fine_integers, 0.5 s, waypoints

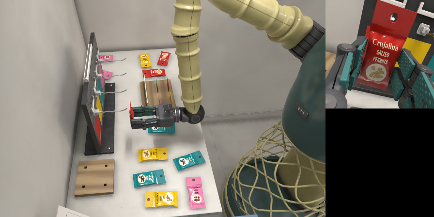R 752 -215 151, 98 -18 -1, -18 -98 -1, 46. Base. Camera 836 439 951, -19 -63 -75, -96 28 0
75153,-21483,15055,21376,-2045,21214,4626,0,0,0

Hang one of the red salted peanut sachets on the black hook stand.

79719,-22384,13979,21397,-2021,21217,4456,-3,1,-3
